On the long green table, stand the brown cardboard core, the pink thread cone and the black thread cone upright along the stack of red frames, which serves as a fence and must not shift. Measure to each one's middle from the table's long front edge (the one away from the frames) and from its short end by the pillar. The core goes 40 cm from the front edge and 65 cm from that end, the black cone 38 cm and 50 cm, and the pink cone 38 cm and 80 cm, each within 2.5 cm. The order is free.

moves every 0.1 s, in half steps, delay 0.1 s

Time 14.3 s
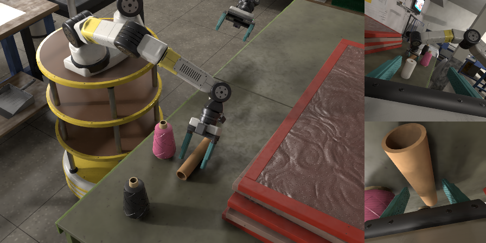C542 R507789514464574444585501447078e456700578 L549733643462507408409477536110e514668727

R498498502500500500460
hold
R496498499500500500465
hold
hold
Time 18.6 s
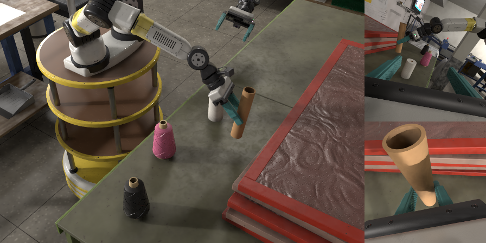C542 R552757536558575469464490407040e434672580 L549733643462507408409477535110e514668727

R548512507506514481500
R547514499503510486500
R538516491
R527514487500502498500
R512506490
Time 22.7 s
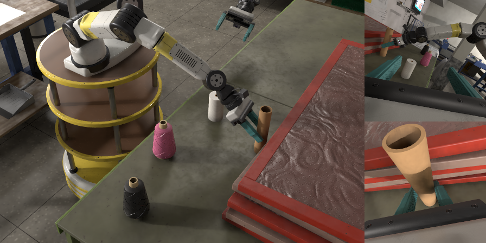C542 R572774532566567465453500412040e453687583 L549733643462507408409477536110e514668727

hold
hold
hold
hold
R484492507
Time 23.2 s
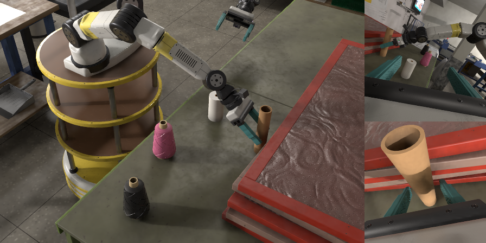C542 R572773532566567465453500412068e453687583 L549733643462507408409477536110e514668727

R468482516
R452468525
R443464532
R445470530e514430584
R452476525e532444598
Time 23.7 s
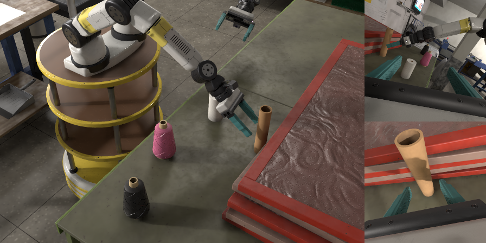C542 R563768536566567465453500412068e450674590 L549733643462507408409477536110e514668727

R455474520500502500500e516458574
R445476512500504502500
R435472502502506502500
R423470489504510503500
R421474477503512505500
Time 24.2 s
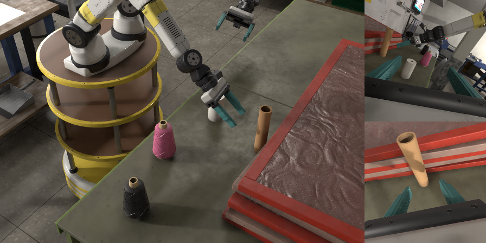C542 R548759540564567463450501413068e450660608 L549733643462507408409477536110e514668726

R438482474504510503500
R451488468502508502500e478492490
R459494472502508502500e505496515
R459492470504508503506e516496523
R451490460506510503500e514498521
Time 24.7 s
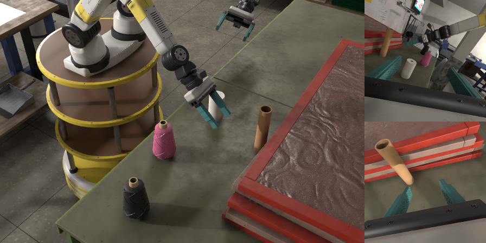C542 R533755532559569459442501418068e441654607 L549733643462507408409477535110e514668727

R436486449505514505514e517500519
R425482437505518505500e519502520
R418480429505522505520e522506514
R414482427505524507500
R414482427507524507508
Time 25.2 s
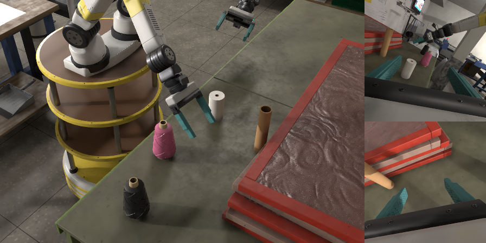C542 R515751516549574454430503428090e443653612 L549733643462507408409477536110e514668726

R414482427507522505500
R413484424505522505507
R411484424505522505500
R412488426507522507500
R412490426505522507500
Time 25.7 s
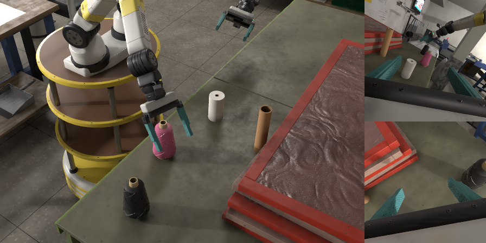C542 R491746495535579450417503445105e447657609 L549733643462507408409477535110e514668727

R414494427505520505500
R412496426505518505500
R414502428504516503500
R419508432504514503500
R432508442502512502500
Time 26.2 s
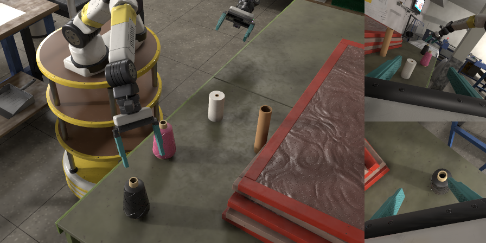C542 R468746475523583450408501460105e447665596 L549733643462507408409477535110e514668727

R449506458502508502500
R470504478
R487502491
hold
R498498502
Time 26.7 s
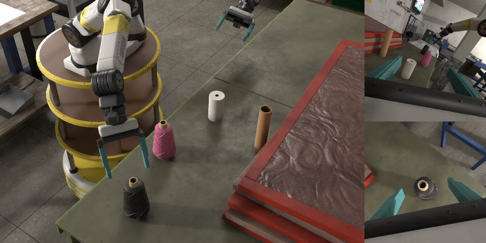C542 R459748467519584450407500464105e444671588 L549733643462507408409477535110e514668727

hold
R500508500
R505528495
R508552489
R511572484
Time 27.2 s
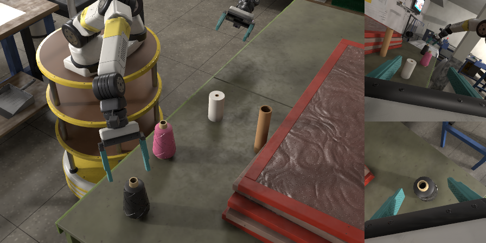C542 R460752466519584450407500464105e444672587 L549733643462507408409477535110e514668726

R512580482
R510578481
R505564485
R504546491
R501526496
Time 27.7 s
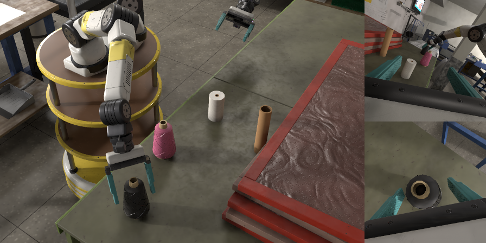C542 R462772461519584450407500464105e446684579 L549733642462507408409477535110e514668727

hold
R498500502
hold
R500498502500500500460
R500498502500500500460
R498498502500500500460
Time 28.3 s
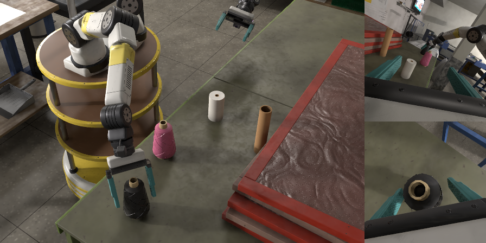C542 R463774461519584450407500464105e446686578 L549733643462507408409477535110e514668727

R498498502500500500464
hold
hold
hold
hold
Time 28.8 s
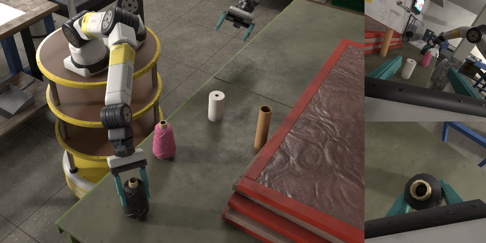C542 R463774461519584450407500464064e446686578 L549733643462507408409477535110e514668727

R498500500498500500505
hold
hold
R502482502
R505460505
R516432511500498500500
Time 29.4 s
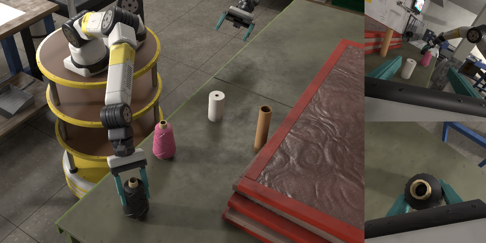C542 R463773461519584449407500464064e446685578 L549733642462507408409477535110e514668727

R529414520500496500500e515478527
R549418532500492500500
R569436544500486500500
R584460553500484500500
R591482558500482500500
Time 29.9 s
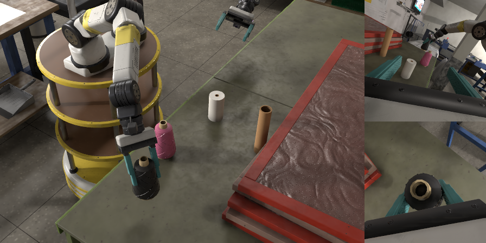C542 R474755468522584451409500458064e450677587 L549733643462507408409477535110e514668727

R596494561500478500500
R594496561500476500500
R594498561500476498500
R594498561500476498500
R594496561500478500500
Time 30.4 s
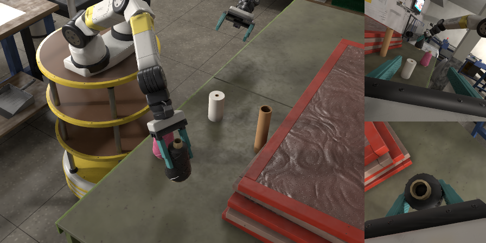C542 R498753482530584455418499443064e456674596 L549733643462507408409477536110e514668727

R594496563500478500500
R596500561500478498500
R595504557500480498500
R593510548500484500500
R586516539500488500500
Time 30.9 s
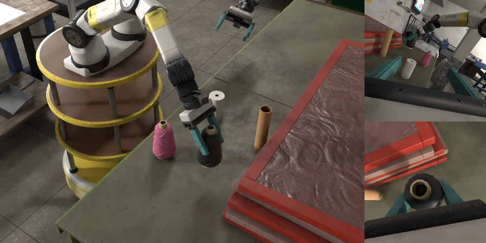C542 R527754499540584463433500426064e462676602 L549733643462507408409477535110e514668727

R568518525500492498500
R544514515
R519506506
hold
hold
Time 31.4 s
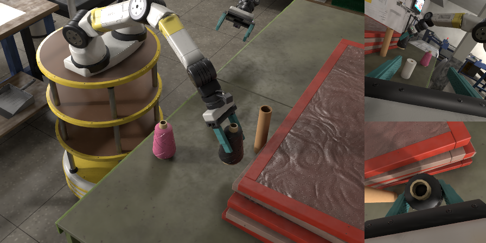C542 R543758505542584466438500422064e468684602 L549733643462507408409477535110e514668727

R496496501
R498500502
R505512497
R512526490
R517540485
R517548487
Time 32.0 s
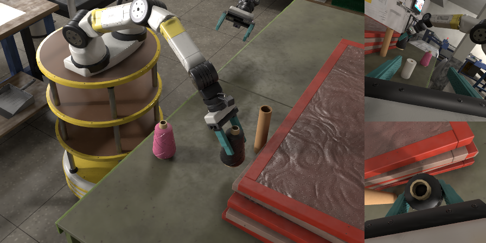C542 R545761504542584466437500422064e469688600 L549733643462507408409477535110e514668727

R512546490
R507538495e512544490
R500528498
R498518502
R496506501
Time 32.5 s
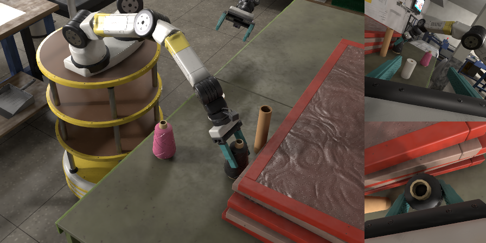C542 R549773502542584466438500422064e472698597 L549733643462507408409477535110e514668727

hold
hold
R496500501500500502531
hold
R496500501500500500500
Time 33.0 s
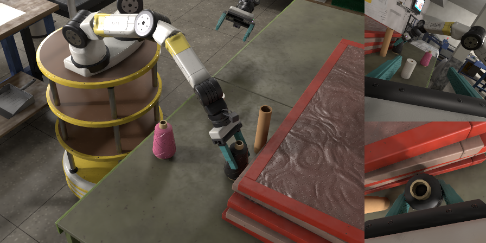C542 R549774502542584466438500422064e472698597 L549733643462507408409477535110e514668727

hold
hold
hold
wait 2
R491494506
R481486513
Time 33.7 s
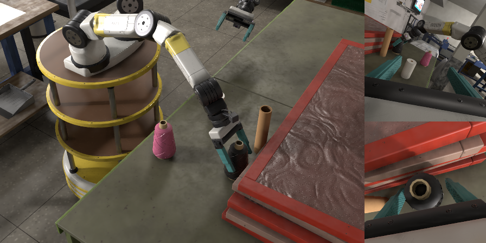C542 R548774502542584466437500422095e472698597 L549733643462507408409477536110e514668727

R469476523
R459472531
R452466538
R445462542
R437456543500504500500
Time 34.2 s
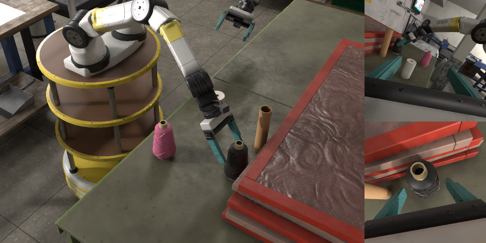C542 R540769508542584466438500422095e469683604 L549733643462507408409477536110e514668727

R431454544500508500500
R425450543500512500500
R419446539500516500505
R416442533500520500500
R413442528500524500510
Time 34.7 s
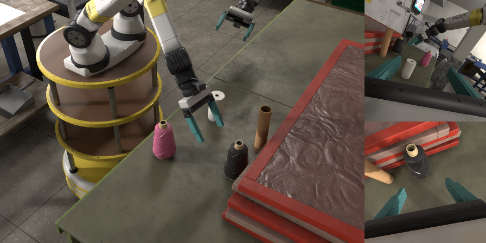C542 R522756520540583462431500427095e458662618 L549733643462507408409477536110e514668727

R412444526500524502500
R410448525500524500500
R405460527498524500500
R403476528498522500500
R412500526500518500500
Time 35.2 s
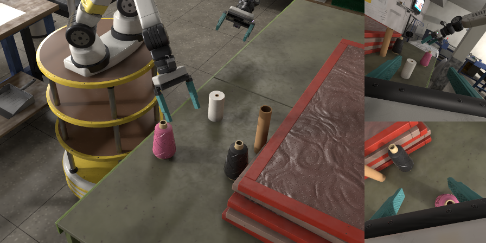C542 R498742528532582453417500444105e446648634 L549733643462507408409477536110e514668726

R421520521500514500500
R442530515500510502500
R461526511500508502500
R481514504
R492504500
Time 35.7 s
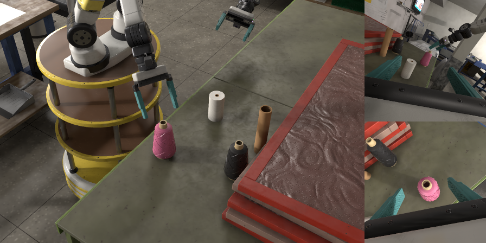C542 R480747534526582449411500454105e438643638 L549733643462507408409477536110e514668726

hold
hold
hold
hold
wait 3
R499510496
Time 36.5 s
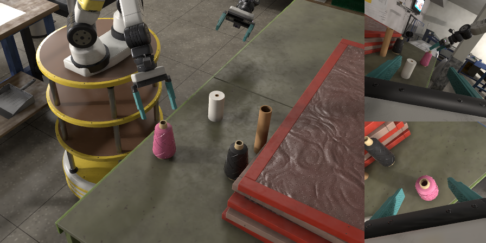C542 R480748534526582449411500454105e438643638 L549733643462507408409477536110e514668726

R502524490
R505538485
R507548483
R507552483
R507554483
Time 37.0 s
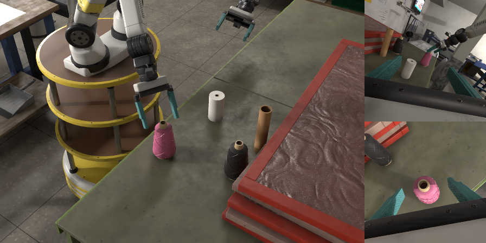C542 R482757530525582449411499454105e440645631 L549733643462507408409477535110e514668726

R507552485
R505548487
R502542488
R502538490
R501528494
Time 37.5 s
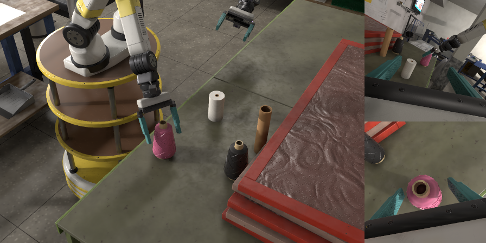C542 R483770527525582449411499454105e439649616 L549733643462507408409477535110e514668727

R501516496
hold
hold
hold
R498500500500500498460
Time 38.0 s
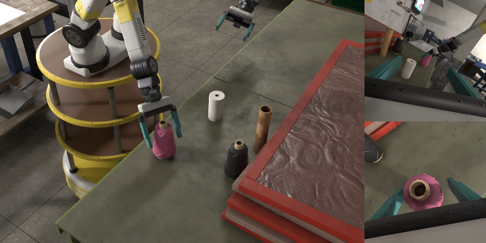C542 R484774526526582449411499454105e437651610 L549733643462507408409477535110e514668727

R498500500500500498460
R498500502500500500460
hold
hold
R498498500500500500466
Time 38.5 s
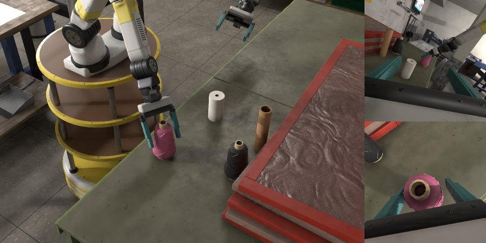C542 R484774526526582449411500454083e437651609 L549733643462507408409477535110e514668727

hold
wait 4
R496500501500500500496
hold
hold
hold
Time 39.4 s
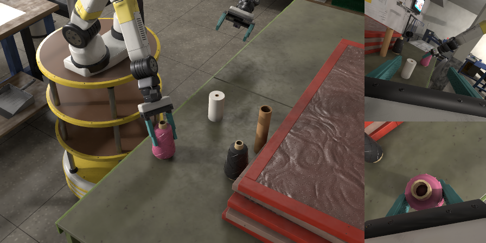C542 R484774526526582449411500454063e437651610 L549733643462507408409477535110e514668727

R498494500
R500484502
R506470503
R509458504
R513448507498498500500
